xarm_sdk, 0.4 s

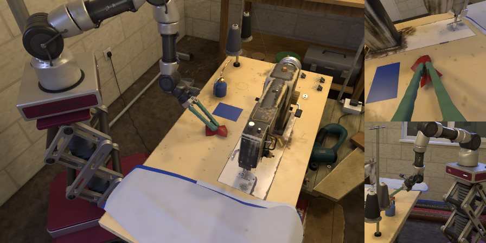R 574 -207 31, 53 -56 -64, -72 -69 1, 1. Camera 263 -966 856, 16 70 -70, 96 -28 -5
arm.set_servo_cartesian([574.3, -207.4, 31.4, 179.5, -50.3, -45.9])
arm.set_gripper_position(11)

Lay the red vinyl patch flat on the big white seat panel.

arm.set_servo_cartesian([566.0, -218.4, 77.6, 179.5, -50.4, -45.9])
arm.set_gripper_position(0)
